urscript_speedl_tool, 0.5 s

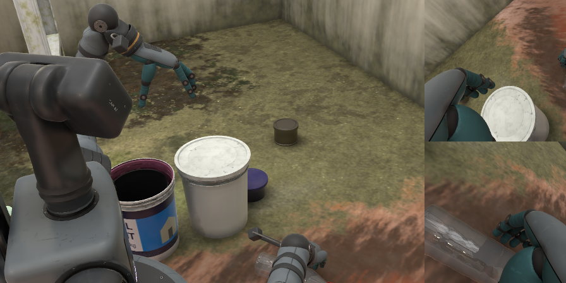R 135 887 808, -9 99 5, 51 0 86, 71, tips 15 6 124, 21 93 126, 4 90 125, -12 91 121, -28 93 108. L -143 454 959, 0 100 0, -96 0 -28, 96, tips 15 12 123, 21 -106 124, 4 -106 125, -13 -107 122, -28 -104 102. Camera 927, -5 52 86, 100 9 0

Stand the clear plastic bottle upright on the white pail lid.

speedl(in_tool([-0.001, 0.000, -0.001, 0.00, 0.00, 0.00]), a=5) # right
rq_move(112) # right
set_thumb([0.000, 0.014, 0.000]) # right
set_index([0.000, -0.026, 0.000]) # right
set_middle([0.000, -0.016, 0.000]) # right
set_ring([0.000, -0.018, 0.000]) # right
set_little([0.002, -0.018, 0.003]) # right
speedl(in_tool([0.000, 0.000, 0.000, 0.00, 0.00, 0.00]), a=5) # left
rq_move(0) # left
set_thumb([0.000, 0.000, 0.000]) # left
set_index([0.000, 0.000, 0.000]) # left
set_middle([0.000, 0.000, 0.000]) # left
set_ring([0.000, 0.000, 0.000]) # left
set_little([0.000, 0.000, 0.000]) # left
